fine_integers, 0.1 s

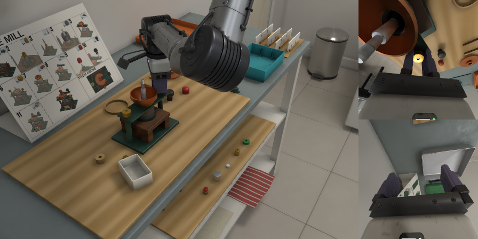R 583 -213 1225, 0 0 -100, 0 100 0, 94. L 115 9 983, 1 0 -100, -72 -69 0, 22. Base. Camera 829 525 1526, -68 -42 -60, -53 85 0
58323,-21344,122535,1,31412,-19,9400,11481,877,98312,28856,-12386,126,2230,0,0,0

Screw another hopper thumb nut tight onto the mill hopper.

58326,-21352,122552,-1,31412,-9,9400,11545,810,98323,24904,-19097,117,1421,15,-4,2
